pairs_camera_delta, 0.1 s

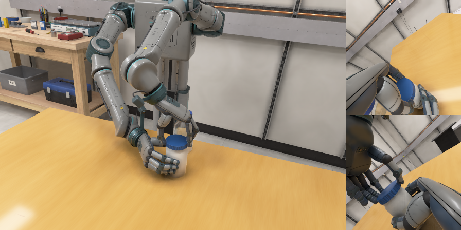R 11 124 759, 96 27 -7, -18 42 -89, 56, tips 15 10 123, 21 81 123, 4 81 123, -12 82 120, -27 78 107. L 9 75 727, -5 89 44, -100 -6 0, 57, tips 15 -14 122, 20 -86 123, 4 -87 123, -13 -84 120, -28 -87 105. Camera 507, 6 -89 -45

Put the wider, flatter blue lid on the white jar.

R: position x=+0 y=+1 z=+0 rotation rx=+0.2 ry=+0.0 rz=-0.1 grip=-15 thumb thumb_x=+0 thumb_y=+32 thumb_z=-9 index index_x=+0 index_y=-19 index_z=-2 middle middle_x=+0 middle_y=-12 middle_z=-2 ring ring_x=+0 ring_y=-6 ring_z=-1 little little_x=+0 little_y=-1 little_z=+0 | L: position x=-1 y=+6 z=+3 rotation rx=-0.2 ry=+2.9 rz=+1.5 grip=-15 thumb thumb_x=+0 thumb_y=-28 thumb_z=-7 index index_x=-1 index_y=+6 index_z=+0 middle middle_x=+2 middle_y=+23 middle_z=-4 ring ring_x=+0 ring_y=+0 ring_z=+0 little little_x=+0 little_y=+2 little_z=+1
